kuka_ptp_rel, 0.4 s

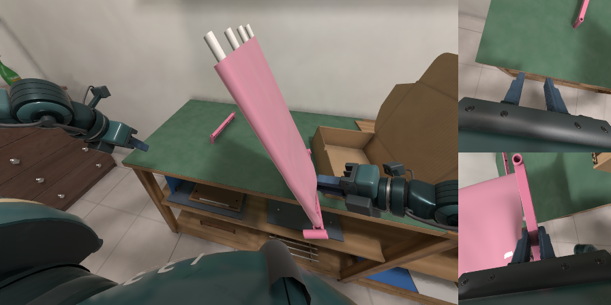R joints 100 76 -111 137 -98 21 76, 388 -118 124, 41 75 -51, -1 -56 -83, 15. L joints 32 114 -30 137 -94 51 42, 373 368 150, 54 -2 -84, -1 -100 1, 36. Torso joints 258. Base. Head 15 42. Camera 110 22 433, 72 19 -67, 26 -97 0

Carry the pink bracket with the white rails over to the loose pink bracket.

R: PTP_REL {A1 -0.01, A2 -0.03, A3 -0.01, A4 -0.06, A5 0.07, A6 -0.02, A7 -0.06}
R: GRIP(0.0)
L: PTP_REL {A1 -0.07, A2 -0.08, A3 0.07, A4 -0.04, A5 -0.03, A6 0.06, A7 0.02}
SET_base({forward 5.1, left 4.7, turn_left 0.00})
